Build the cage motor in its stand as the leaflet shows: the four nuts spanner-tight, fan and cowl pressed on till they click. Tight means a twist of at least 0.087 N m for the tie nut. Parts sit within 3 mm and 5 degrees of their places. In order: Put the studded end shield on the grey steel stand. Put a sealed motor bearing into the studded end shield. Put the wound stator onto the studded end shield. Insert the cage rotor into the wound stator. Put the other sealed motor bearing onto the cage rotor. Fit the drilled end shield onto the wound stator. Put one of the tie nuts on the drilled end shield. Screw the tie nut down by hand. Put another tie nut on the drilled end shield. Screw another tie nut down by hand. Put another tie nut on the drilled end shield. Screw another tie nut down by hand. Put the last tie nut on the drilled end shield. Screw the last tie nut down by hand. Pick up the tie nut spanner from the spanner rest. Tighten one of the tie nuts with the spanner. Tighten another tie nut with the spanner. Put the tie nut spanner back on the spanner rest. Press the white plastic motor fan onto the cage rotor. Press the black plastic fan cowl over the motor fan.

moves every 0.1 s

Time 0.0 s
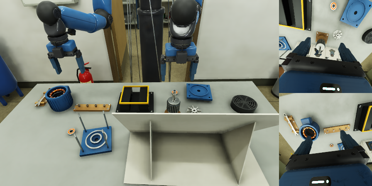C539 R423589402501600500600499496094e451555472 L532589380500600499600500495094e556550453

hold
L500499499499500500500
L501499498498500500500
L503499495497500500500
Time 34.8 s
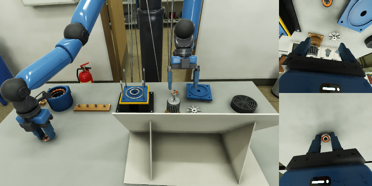C539 R403630350501600500600499496032e432557423 L540608388498591459600500495094e563597476

hold
R500499500500500500497
hold
R500500500500500500497
R500500500500500500497
R500499501500500500497
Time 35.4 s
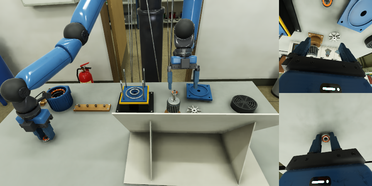C539 R403630349501600500600499496031e432557423 L540608388498591459600500495094e563597476

R500499501500500500497
R500500500500500500497
hold
hold
hold
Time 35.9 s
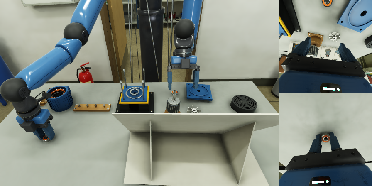C539 R403630350501600500600499496031e432557423 L540608388498591459600500495094e563597476

R500497500 L500497501
R500492500e500491499 L500492501e501493501
R500486500e500484499 L500487500e501485502
R500481500e500479499 L500483500e501481502
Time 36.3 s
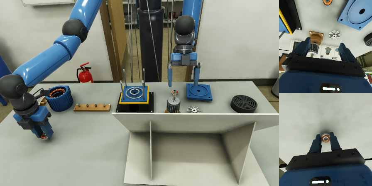C539 R403625349501600500600499496031e432553423 L540603388498591459600500495094e563594476

R501478501e500480500 L501478501e500480500
R500473501e500482501 L500473500e499479498
R500474501e500481501 L500474500e499479498
R500477500e500479500 L500477500e500479500
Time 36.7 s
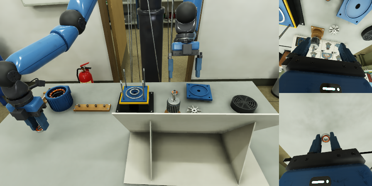C539 R403614349501600500600499496031e432545423 L540592388498591459600500495094e562584475

R500479501e500478499 L500479500e500479501
R500477501e500478500 L500478500e500479500
R500477500e500478500 L500478501e500479501
R501478500e500478499 L500478501e500479501
